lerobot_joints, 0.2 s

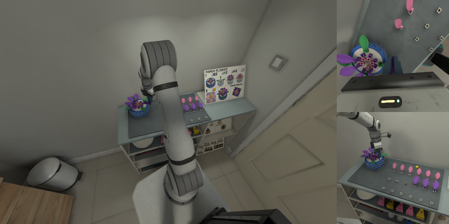R joints 10 32 96 -2 51 -120, 612 -103 159, 0 -3 -100, -93 -36 1, 7. Torso joints 513. Camera -8 109 724, 58 -35 -73, -51 -86 0
{"j1.pos": 9.9, "j2.pos": 32.2, "j3.pos": 96.0, "j4.pos": -2.0, "j5.pos": 51.2, "j6.pos": -120.0, "grip.pos": 6, "t1.pos": 512.8}

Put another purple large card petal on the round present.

{"j1.pos": 6.4, "j2.pos": 34.2, "j3.pos": 92.5, "j4.pos": -1.6, "j5.pos": 52.3, "j6.pos": -138.2, "grip.pos": 0, "t1.pos": 512.8}
